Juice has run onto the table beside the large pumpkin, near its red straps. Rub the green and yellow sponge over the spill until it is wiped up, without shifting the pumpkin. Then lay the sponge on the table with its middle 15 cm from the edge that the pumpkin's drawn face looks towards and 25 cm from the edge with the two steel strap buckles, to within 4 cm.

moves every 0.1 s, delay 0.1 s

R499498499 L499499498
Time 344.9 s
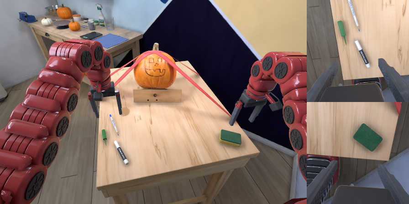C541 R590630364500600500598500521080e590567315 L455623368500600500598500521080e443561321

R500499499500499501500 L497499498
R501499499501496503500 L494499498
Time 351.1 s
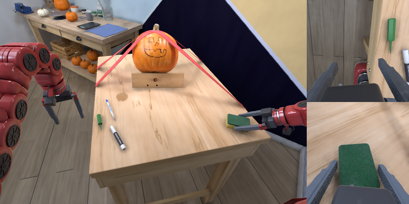C541 R596644377435564540552500585080e620588305 L418622361500600500593500536080e418560312

R499499499500500500463
hold
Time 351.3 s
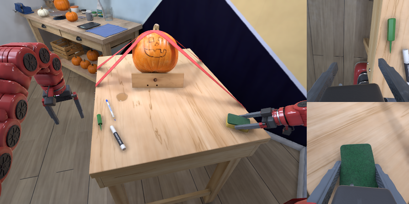C541 R596644377435564540552500585055e620588305 L418622361500600500593500536080e418560312

hold
hold
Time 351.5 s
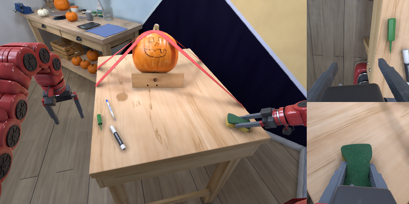C541 R596643377435564540552500585041e620588305 L418622361500600500593500536080e418560313

R499499499500500500497
hold
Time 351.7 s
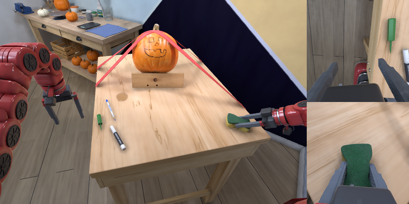C541 R596644377435564540552500585040e620588305 L418622361500600500593500536080e418560312

hold
R496490500
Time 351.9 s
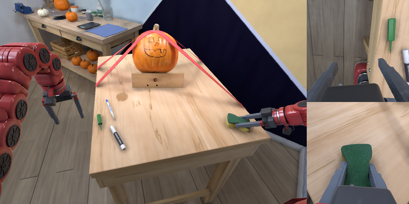C541 R596643377435564540552500585039e620588305 L418622361500600500593500536080e418560312

R490479502
R478468507500502500500e488488499 Le501499500
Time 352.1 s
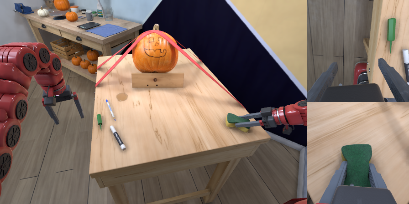C541 R595642377435564540552500585039e620588305 L418622361500600500593500536080e418560312

R466464511500503500500e481488498 Le500499501
R451473514500505500500e472497498
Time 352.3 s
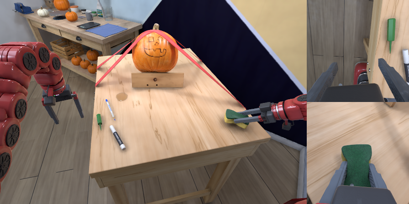C541 R592635379436565541553500585039e618583305 L418621361500600500593501536080e418559312

R445483516500506501500e466503501 Le500498502
R453493513501505501500e471509501 Le501500503
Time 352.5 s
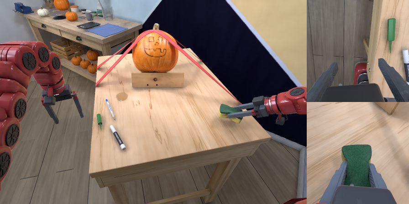C541 R583632382437565542556500583039e614583305 L418622361500600500593500536080e418560312

R468496509501504501500e480511502 Le501502502
R477497505501501500500e483520504 Le501501502
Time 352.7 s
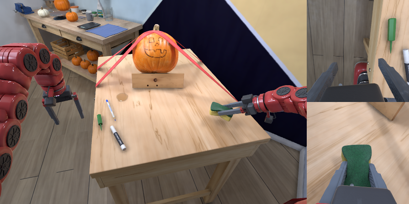C541 R575631384438565545558500581039e608585305 L418623361500600499593500536080e418561312

R483498504501501501500e482534507 L500499498
R485498505501502501500e478538510
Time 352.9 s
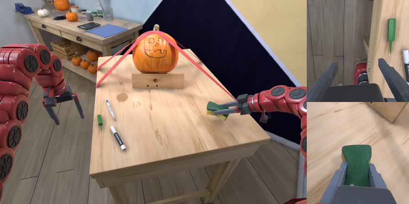C541 R571631385439565545559499581039e605587305 L418623361500600500593500536080e418561313

R488500505500503501500e475535511
R486500505500503500500e472527513
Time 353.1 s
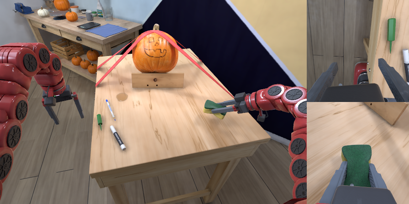C541 R569630386439564546560499580039e602593306 L418622361500600500593500536080e418561312

R486501504e473522513
R478501507500503500500e465520517
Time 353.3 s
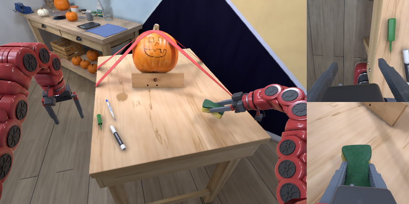C541 R567630387440565547562499579039e597598308 L418622361500600500593500536080e418561312

R466501510500504501500e448524522
R453500515500506501500e433522526 L500499499
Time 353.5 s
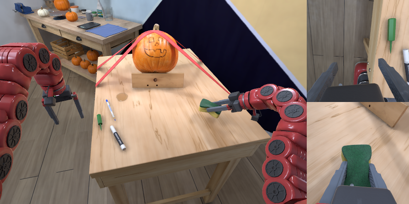C541 R563630389441565549563499578039e592601310 L418622361500600500593500536080e418561312

R444502517499507501500e425521527
R438502520499507500500e425519524
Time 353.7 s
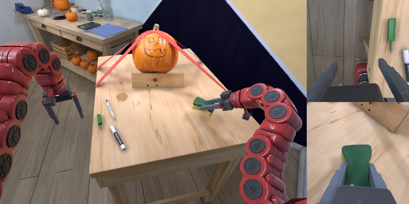C541 R555630392442564551566499575039e580605314 L418622361500600500593500536080e418561312

R436502520499508499500e428517522
R435501521500508499500e433513516
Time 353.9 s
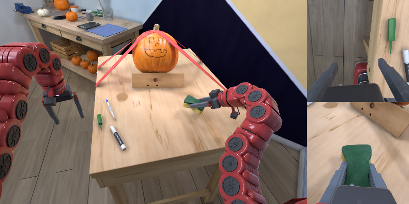C541 R545630395444564553570500572039e567609318 L419622361500600499593500536080e418560312

R435500521500508499500e437506510
R435499521500508499500e440502506
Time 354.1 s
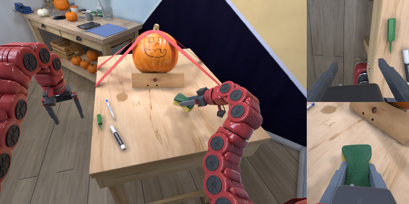C541 R534631399447564556573500568039e556611321 L419623361500600499593500536080e418560312

R435500520500508499500
R436500520500508499500
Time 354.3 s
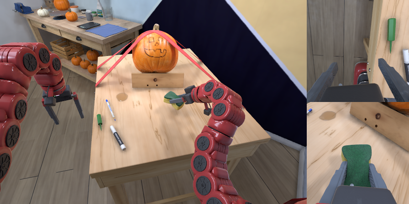C541 R522631403450565558576501565039e545611323 L418622361500600500593500536080e418560312

R437499521501508500500
R437498521501509500500
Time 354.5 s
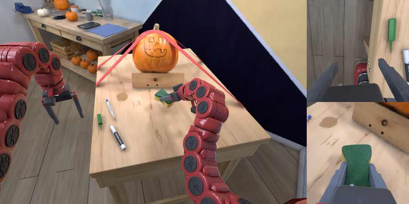C541 R511631407453565560579501561039e537611324 L418622361500600500593500536080e418560312

R437499520501509500500
R437499519501509500500
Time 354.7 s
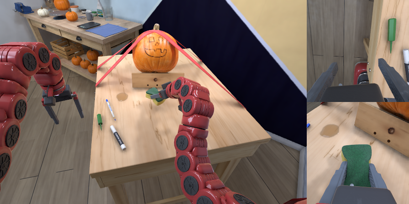C541 R500631411456565562582501557039e529610324 L419622361500600500593500536080e418560312

R437499519502508500500
R437498520502508500500
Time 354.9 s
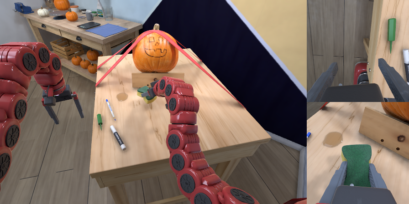C541 R489631415460565564585501552039e523608325 L419622361500600500593500536080e418560312

R438501519501508500500
R440504518501507500500
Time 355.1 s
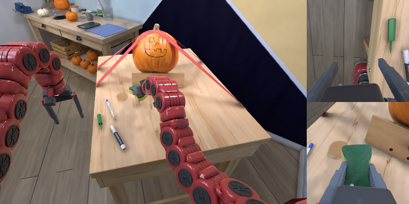C541 R478631419463565566588500548039e519606328 L419622361500600500593500536080e418560312

R449512516501506500500
R458520513501504500500
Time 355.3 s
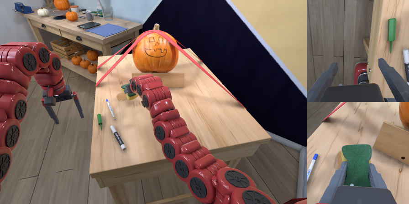C541 R467632422466565568590500544039e514602331 L419622361500600500593500536080e418560312

R472522507
R484518503501501501500
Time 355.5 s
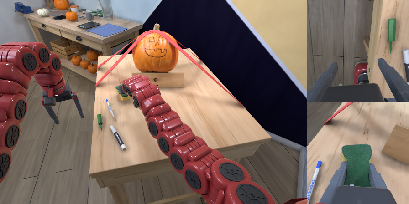C541 R460636425468565569591500542039e509598334 L419622361500600500593500536080e418560312

R494511500
R498503500
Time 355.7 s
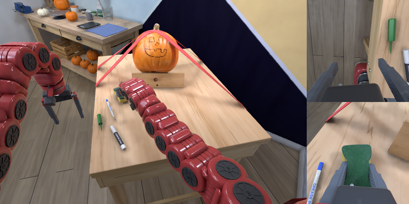C541 R458640425468565569591500542039e507598335 L419622361500600500593500536080e419560312

hold
hold
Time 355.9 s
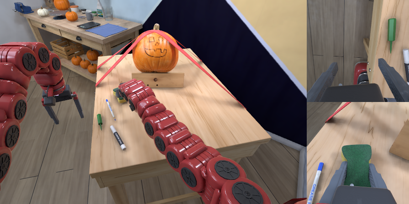C541 R457640425468564569591500542039e506599335 L419622361500600500593500536080e418560312

hold
hold
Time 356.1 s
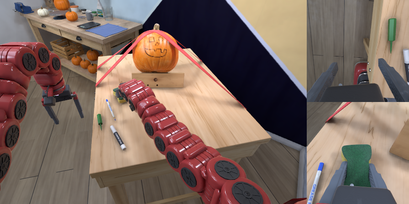C541 R457640425468564569591500542039e506599335 L419622361500600500593500536080e418560312

hold
R502498499
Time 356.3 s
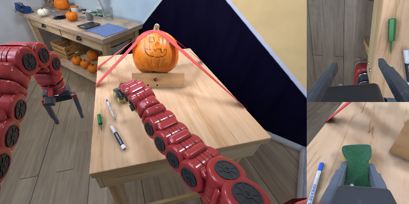C541 R457640425468564569591500542039e506599335 L419622361500600500593500536080e418560312

R502497498
hold
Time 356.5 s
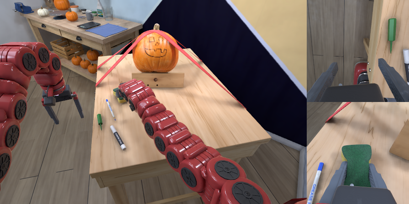C541 R457640425468564569591500542039e506599335 L419622361500600500593500536080e418560312

hold
hold
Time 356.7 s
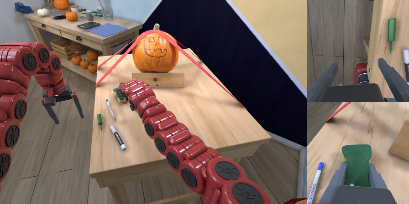C541 R458640425468564569591500542039e506600335 L419622361500600500593500536080e418560312

R500505498
R500510498
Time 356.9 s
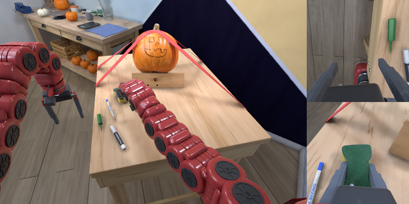C541 R458640425468564569591500542039e506600335 L419622361500600500593500536080e418560312

R500513498
R500510499
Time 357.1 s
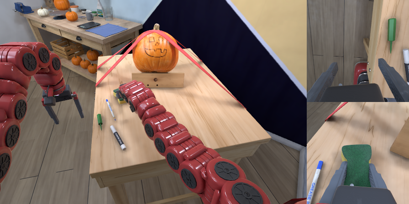C541 R457642425468564570591500542039e506601335 L419622361500600500593500536080e418560312

R503507502500500499500
R504505505
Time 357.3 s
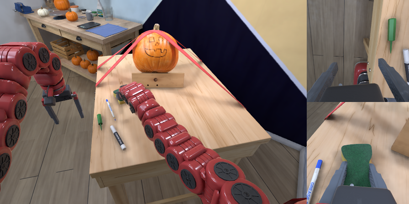C541 R457643425468564570591500542039e506602335 L419622361500600500593500536080e418560312

R499503505
R492502502500500500500
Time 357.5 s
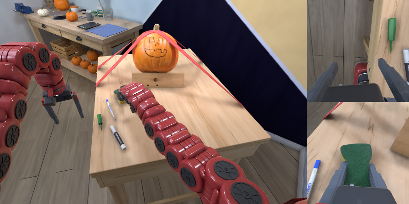C541 R458644427468564570591500542040e506601336 L419622361500600500593500536080e418560312

R485501495
R483502489
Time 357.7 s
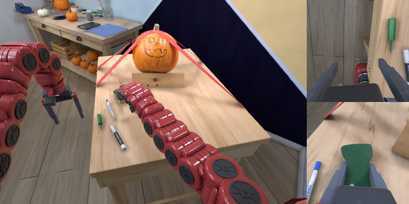C541 R456644427468564570591499542039e505600337 L419622361500600500593500536080e418560312

R488502482
R498502480
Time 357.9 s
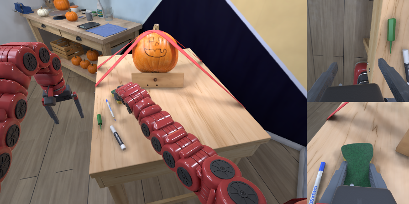C541 R453644425468564570591499542039e503600335 L419622361500600500593500536080e418560312

R511502483
R521502488
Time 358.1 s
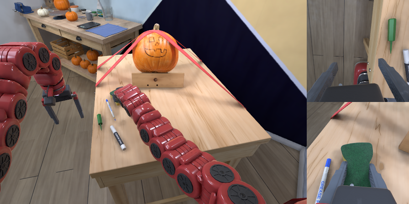C541 R453644422468564570591499542040e503604332 L419622361500600500593500536080e418560312

R526501499
R526502509
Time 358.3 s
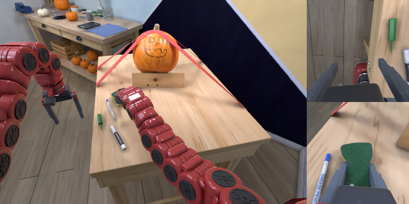C541 R457644420468564570591500542040e504608330 L419622361500600500593500536080e418560312

R519502519
R510502523 L501499500
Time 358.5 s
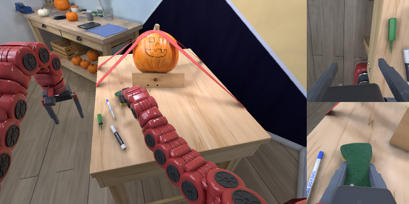C541 R461644422468564570591500542040e506608330 L419622361500600500593500536080e418560312

R501502520
R492501514
